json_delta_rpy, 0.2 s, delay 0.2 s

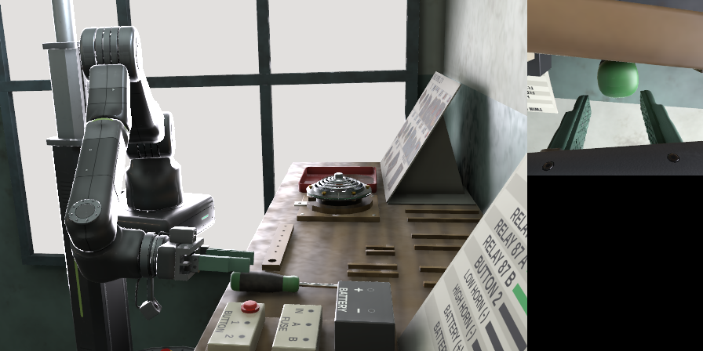R 539 -497 48, 96 28 -7, -29 94 -20, 48. Base. Camera 893 -1253 378, -38 90 -23, 92 38 -4

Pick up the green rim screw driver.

{"arm": {"position": {"x": 13.3, "y": 3.5, "z": -15.3}, "grip": 0.44}}
